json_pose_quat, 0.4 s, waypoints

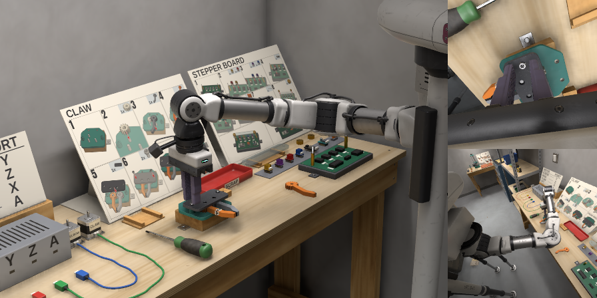R 654 387 81, 0 0 -100, 98 20 0, 22. Camera -815 1041 796, 84 -42 -35, -46 -89 -3
{"arm": {"position": [0.654, 0.387, 0.081], "rotation": [0.001, 0.633, 0.774, 0.001], "gripper": 0.022}}

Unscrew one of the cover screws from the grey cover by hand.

{"arm": {"position": [0.654, 0.387, 0.070], "rotation": [-0.001, 0.650, 0.760, 0.000]}}
